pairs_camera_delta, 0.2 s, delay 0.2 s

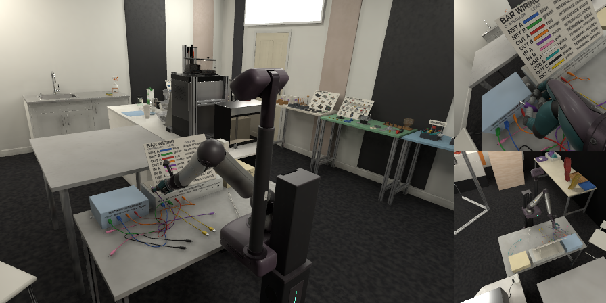R -377 197 1446, -86 48 16, 10 -15 98, 0, tips 19 36 106, 19 56 108, 6 45 62, -10 43 55, -22 42 51. Base. Camera 901, 4 -94 -34

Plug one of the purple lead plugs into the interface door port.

position x=-22 y=+104 z=+47 rotation rx=-9.1 ry=+21.5 rz=-6.6 grip=+1 thumb thumb_x=+2 thumb_y=+16 thumb_z=-9 index index_x=+2 index_y=-15 index_z=-10 middle middle_x=+0 middle_y=-1 middle_z=+1 ring ring_x=+0 ring_y=+0 ring_z=+0 little little_x=+0 little_y=+0 little_z=+0
